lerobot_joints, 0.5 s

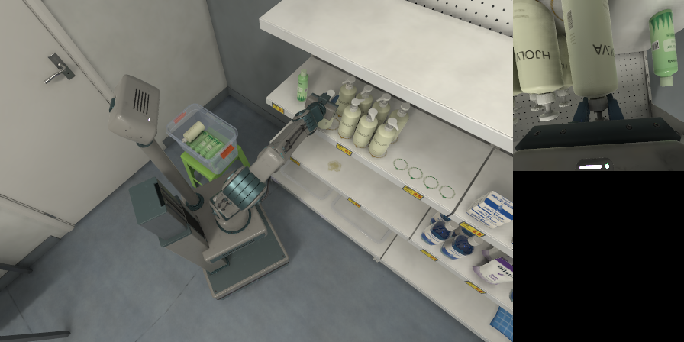R joints 78 24 100 117 23 -5 -44, 610 134 1068, 84 46 -30, -46 88 5, 28. Torso joints 328. Base. Camera 83 -446 1890, 13 45 -88, 90 -43 -9
{"j1.pos": 77.7, "j2.pos": 23.8, "j3.pos": 99.7, "j4.pos": 117.2, "j5.pos": 23.4, "j6.pos": -5.0, "j7.pos": -44.2, "grip.pos": 25, "t1.pos": 328.2, "forward.pos": 0.0, "left.pos": 0.0, "turn_left.pos": 0.0}

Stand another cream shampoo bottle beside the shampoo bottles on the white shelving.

{"j1.pos": 67.0, "j2.pos": 28.3, "j3.pos": 89.4, "j4.pos": 112.3, "j5.pos": 20.1, "j6.pos": -3.7, "j7.pos": -46.3, "grip.pos": 0, "t1.pos": 328.3, "forward.pos": 0.0, "left.pos": 0.0, "turn_left.pos": 0.0}
